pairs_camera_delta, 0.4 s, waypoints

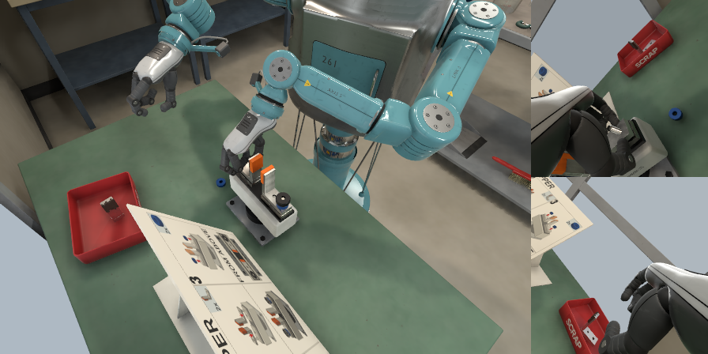R -225 -124 615, -23 84 49, -47 35 -81, 22, tips 16 21 106, 17 72 107, 6 44 74. L -45 -18 672, 5 68 73, 74 -51 43, 11, tips 16 -29 107, 17 -65 109, 6 -45 63. Base. Camera 622, 1 -61 -79

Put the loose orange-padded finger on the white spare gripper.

R: position x=+0 y=+0 z=+0 grip=+1 thumb thumb_x=+0 thumb_y=+0 thumb_z=+0 index index_x=+0 index_y=+0 index_z=+0 middle middle_x=+0 middle_y=+0 middle_z=+0 | L: position x=+0 y=-1 z=+1 rotation rx=+0.0 ry=+0.0 rz=-0.1 grip=+6 thumb thumb_x=+0 thumb_y=+4 thumb_z=+0 index index_x=+0 index_y=-4 index_z=+0 middle middle_x=+0 middle_y=+0 middle_z=+0 | base forward=+0 left=+0 turn_left=+0.0
